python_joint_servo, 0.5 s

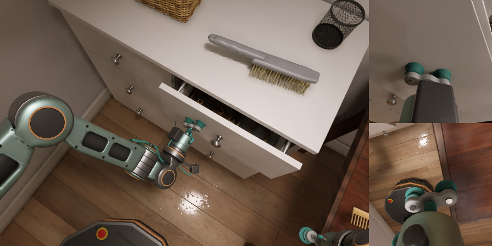R joints 147 19 5 103 25 -41 -23, 530 -349 806, 0 0 -100, 0 -100 0, 40. L joints 92 2 39 90 -5 87 -4, 669 25 680, 100 0 0, 0 -76 65, 40. Torso joints 442. Camera 436 -72 1381, 28 17 -95, 54 -84 1
right.servo_j([2.571, 0.327, 0.084, 1.802, 0.431, -0.718, -0.401])
right.gripper.move(0.040)
left.servo_j([1.611, 0.039, 0.687, 1.569, -0.088, 1.511, -0.073])
left.gripper.move(0.040)
torso.move(0.442)

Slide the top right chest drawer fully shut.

right.servo_j([2.569, 0.326, 0.085, 1.800, 0.431, -0.718, -0.401])
left.servo_j([1.603, 0.037, 0.693, 1.517, -0.085, 1.466, -0.076])
